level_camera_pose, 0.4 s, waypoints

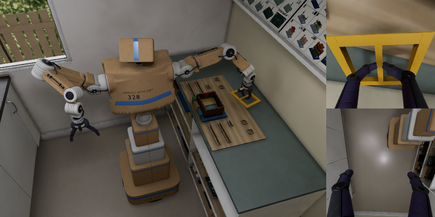R -449 1121 848, 0 100 0, 96 0 27, 126, tips 0 -74 146, 0 74 147. L 614 1303 1361, 13 98 12, -54 -3 84, 7, tips 0 10 145, 0 -13 146. Base. Camera 1390, 0 72 69, 100 1 0
R388780462500600500596500527126t500500500i500500500 L653826590513598512446497584007t500500500i500500500 B500500500

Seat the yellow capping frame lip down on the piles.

L647810591522597505474501597000t500474485i500538475
